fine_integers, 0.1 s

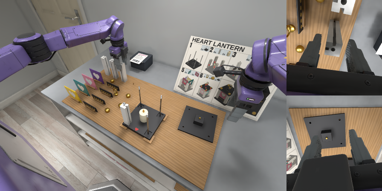R 566 -346 191, 0 0 -100, -98 -19 0, 55. L 659 229 129, 0 0 -100, 100 2 0, 48. Base. Camera 173 -265 580, 55 41 -73, 55 -83 -5
56647,-34619,19128,24234,-19980,-42,5520,65884,22944,12918,-22019,-22376,20,4774,0,0,0

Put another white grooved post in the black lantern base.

56643,-34631,19130,24234,-19982,-43,5520,65922,22842,10100,-22037,-22382,-7,4774,8,0,-1
